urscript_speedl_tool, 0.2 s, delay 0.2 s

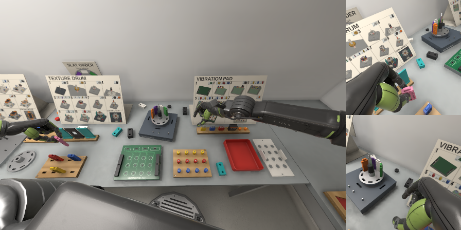R 122 446 363, -41 91 -8, -18 0 98, 28, tips 15 17 124, 15 77 125, 6 43 74, -10 40 66, -21 39 59. L -508 445 259, 36 93 -12, -32 0 -95, 0, tips 15 -36 124, 17 -55 125, 7 -45 63, -10 -43 56, -22 -42 50. Base. Camera 609, 0 75 66, 100 0 0

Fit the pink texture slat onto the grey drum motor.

speedl(in_tool([0.000, 0.000, 0.000, 0.00, 0.00, 0.00]), a=5) # right
rq_move(181) # right
set_thumb([0.000, 0.000, 0.000]) # right
set_index([0.000, 0.000, 0.000]) # right
set_middle([0.000, 0.000, 0.000]) # right
set_ring([0.000, 0.000, 0.000]) # right
set_little([0.000, 0.000, 0.000]) # right
speedl(in_tool([0.125, -0.147, 0.048, -0.17, 0.01, 0.39]), a=5) # left
rq_move(255) # left
set_thumb([0.000, 0.000, 0.000]) # left
set_index([0.000, 0.000, 0.000]) # left
set_middle([0.000, 0.000, 0.000]) # left
set_ring([0.000, 0.000, 0.000]) # left
set_little([0.000, 0.000, 0.000]) # left
set_base([0.000, 0.000, 0.00])
